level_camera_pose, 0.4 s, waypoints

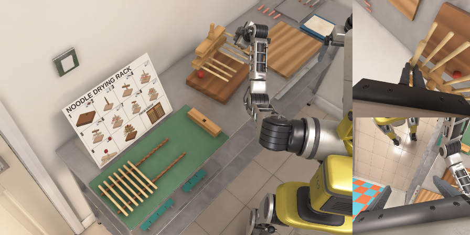R 546 809 829, 0 100 0, -99 0 17, 110. L 280 1045 1210, -24 71 66, -49 50 -72, 9. Base. Camera 1253, 0 81 59, 100 0 0
R637702457500600500401500517110 L570761553476571566451550428009 B500500500

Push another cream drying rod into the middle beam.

L568761554476571566452550428000
